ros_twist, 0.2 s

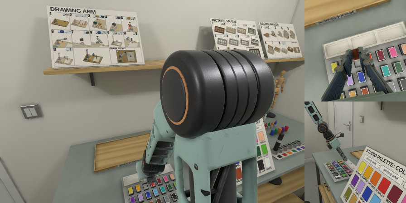R 460 -15 81, 51 -3 -86, -2 -100 2, 18. Base. Camera 7 105 666, 87 -30 -39, -33 -95 0

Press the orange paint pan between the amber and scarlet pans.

twist: {linear: {x: -0.065, y: 0.018, z: -0.079}, angular: {x: 0.01, y: 0.00, z: 0.06}}
gripper: {position: 0.008}
cmd_vel: {linear: {x: 0.000, y: 0.000}, angular: {z: 0.00}}
